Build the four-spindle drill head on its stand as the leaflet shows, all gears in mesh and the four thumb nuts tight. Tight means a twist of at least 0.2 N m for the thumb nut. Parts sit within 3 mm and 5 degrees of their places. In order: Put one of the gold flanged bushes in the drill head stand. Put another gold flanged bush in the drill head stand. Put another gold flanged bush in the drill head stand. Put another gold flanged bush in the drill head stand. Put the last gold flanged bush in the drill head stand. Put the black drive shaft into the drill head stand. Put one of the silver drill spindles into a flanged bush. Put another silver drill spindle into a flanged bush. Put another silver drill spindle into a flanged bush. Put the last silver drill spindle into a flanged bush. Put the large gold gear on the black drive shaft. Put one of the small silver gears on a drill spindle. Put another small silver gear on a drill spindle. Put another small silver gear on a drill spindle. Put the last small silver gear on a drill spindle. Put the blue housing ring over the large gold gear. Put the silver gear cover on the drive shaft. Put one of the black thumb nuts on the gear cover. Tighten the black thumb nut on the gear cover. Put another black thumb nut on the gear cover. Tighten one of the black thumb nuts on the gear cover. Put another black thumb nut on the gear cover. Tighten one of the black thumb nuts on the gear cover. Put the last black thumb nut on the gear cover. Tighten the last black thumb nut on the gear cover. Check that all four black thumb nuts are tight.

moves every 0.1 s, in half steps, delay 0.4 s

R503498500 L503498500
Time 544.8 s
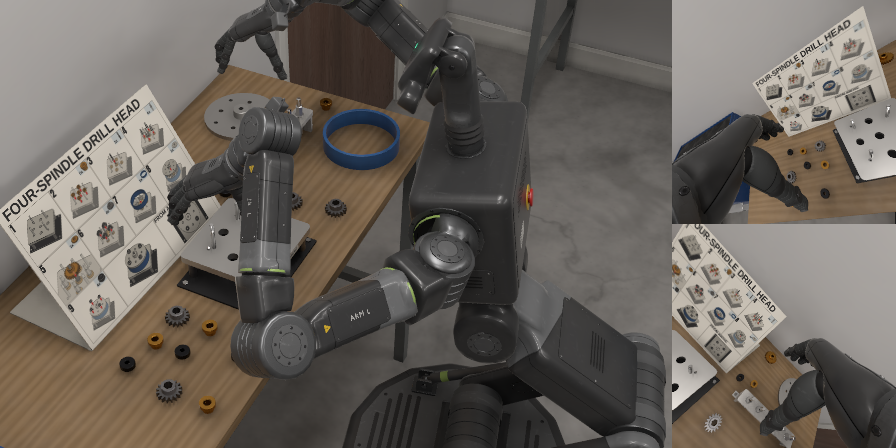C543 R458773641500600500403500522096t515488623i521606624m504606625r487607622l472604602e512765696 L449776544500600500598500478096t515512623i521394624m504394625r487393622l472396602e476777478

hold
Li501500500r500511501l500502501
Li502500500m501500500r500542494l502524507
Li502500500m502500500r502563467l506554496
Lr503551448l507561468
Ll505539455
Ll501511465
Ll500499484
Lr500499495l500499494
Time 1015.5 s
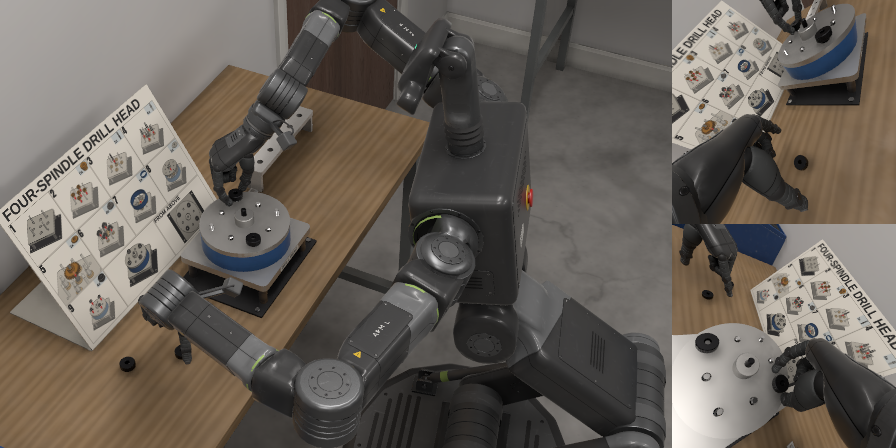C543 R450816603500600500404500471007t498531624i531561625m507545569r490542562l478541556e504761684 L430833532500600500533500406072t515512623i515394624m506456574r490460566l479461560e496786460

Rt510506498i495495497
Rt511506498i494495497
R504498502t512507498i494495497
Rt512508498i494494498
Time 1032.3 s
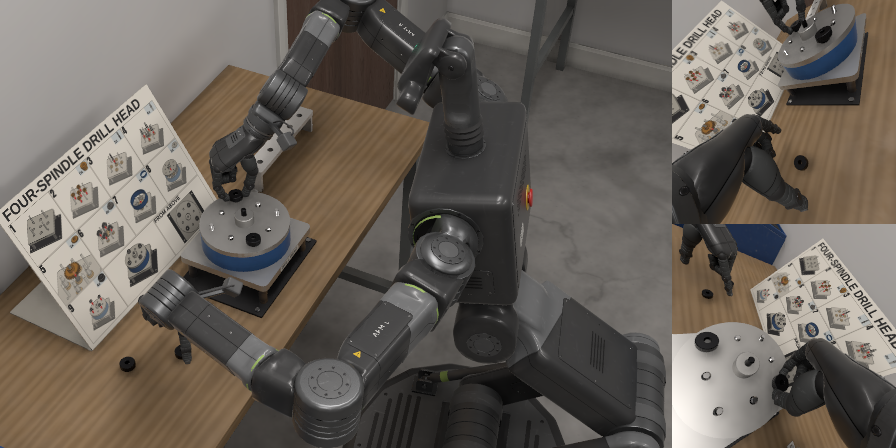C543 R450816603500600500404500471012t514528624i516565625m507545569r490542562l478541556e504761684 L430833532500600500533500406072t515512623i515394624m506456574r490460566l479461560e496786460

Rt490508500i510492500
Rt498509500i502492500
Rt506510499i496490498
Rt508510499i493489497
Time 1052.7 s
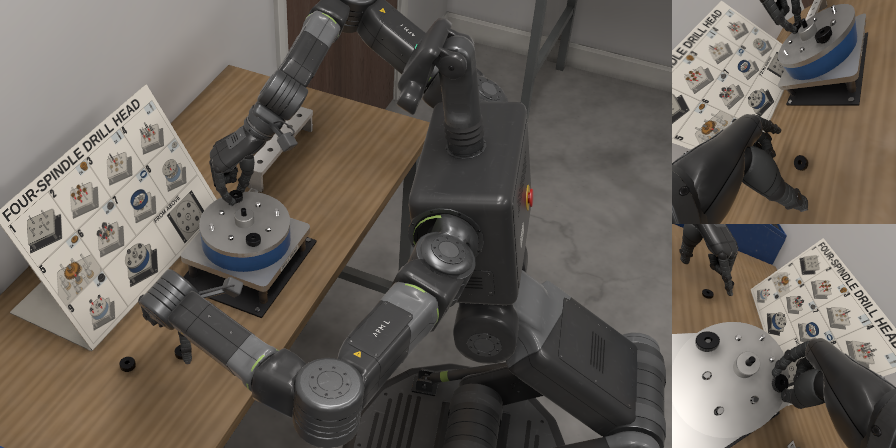C543 R450817603500600500404500471002t500534624i528557625m507545569r490542562l478541556e504761684 L430832532500600500533500406072t515512623i515394624m506456574r490460566l479461560e496786460

hold
Ri497494498
hold
Rt506508499
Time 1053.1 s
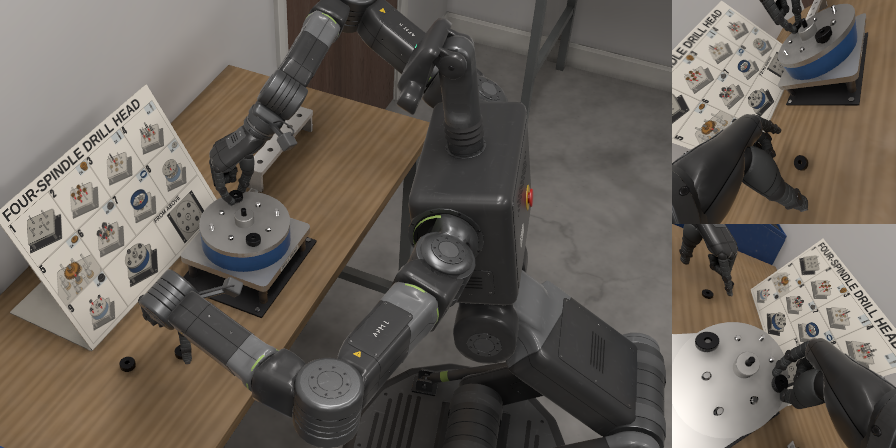C543 R450817603500600500404500471003t501533624i528558625m507545569r490542562l478541556e504761684 L430833532500600500533500406072t515512623i515394624m506456574r490460566l479461560e496786460

Rt501503499i500499499
Rt498499500i504503500
Rt498497500i503505500
Rt503495500i499507500
Rt509493500i492508500
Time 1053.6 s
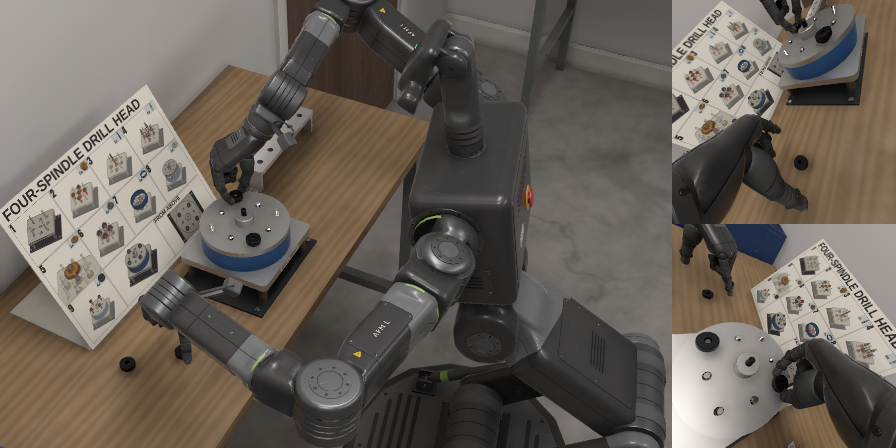C543 R450817603500600500404500470004t501533624i527558625m507545569r490542562l478541556e504761684 L430833532500600500533500406072t515512623i515394624m506456574r490460566l479461560e496786460

Rt513493500i487506500
Rt501500500i499500500
Rt499501500i502499500m500500501r500500501l500499501
Rt504499500i497501500m499499504r500500502l500498503
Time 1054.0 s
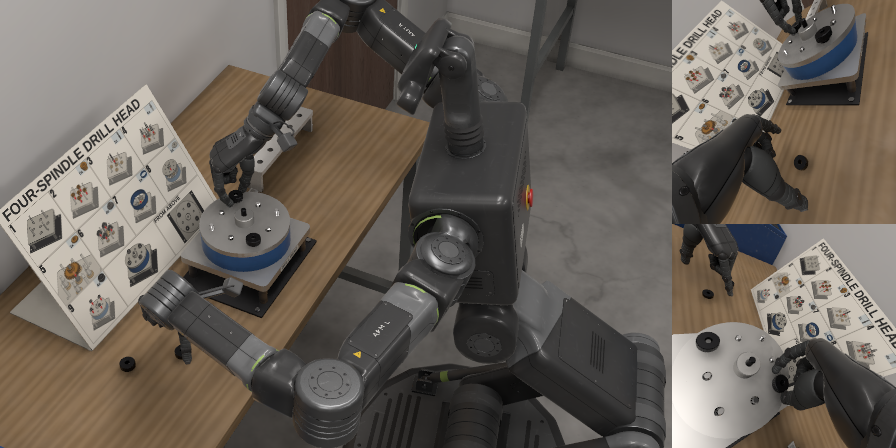C543 R450817603500600500404500470008t499530624i530563625m507545569r490542562l478541556e503761684 L430833531500600500533500406072t515512623i515394624m506456574r490460566l479461560e496786460

Rt509497500i493503500m499499505l500499502
Rr500500502l500500502
Ri497501500l501500501
Ri497500500
